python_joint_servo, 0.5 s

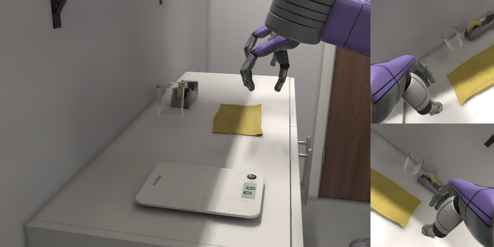R joints 30 91 22 129 79 -70 38, 461 -321 142, 3 1 -100, 100 7 3, 45, tips 15 17 125, 21 77 125, 4 77 125, -13 77 121. L joints 142 20 -88 126 70 -99 107, 440 -24 142, 4 0 -100, -100 -6 -4, 45, tips 15 -16 124, 21 -77 125, 4 -77 125, -13 -77 121. Torso joints 286. Camera 404 968 389, 21 -92 -33, -97 -23 0
right.servo_j([0.520, 1.596, 0.379, 2.246, 1.371, -1.223, 0.660])
right.gripper.move(0.045)
right.move_thumb(0.015, 0.017, 0.125)
right.move_index(0.021, 0.077, 0.125)
right.move_middle(0.004, 0.077, 0.125)
right.move_ring(-0.013, 0.077, 0.121)
left.servo_j([2.475, 0.341, -1.541, 2.195, 1.220, -1.736, 1.871])
left.gripper.move(0.045)
left.move_thumb(0.015, -0.016, 0.124)
left.move_index(0.021, -0.077, 0.125)
left.move_middle(0.004, -0.077, 0.125)
left.move_ring(-0.013, -0.077, 0.121)
torso.move(0.286)

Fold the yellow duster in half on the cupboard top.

right.servo_j([0.528, 1.662, 0.392, 2.173, 1.463, -1.228, 0.607])
right.move_ring(-0.013, 0.077, 0.122)
left.servo_j([2.491, 0.391, -1.496, 2.180, 1.282, -1.736, 1.804])
left.move_thumb(0.015, -0.017, 0.124)
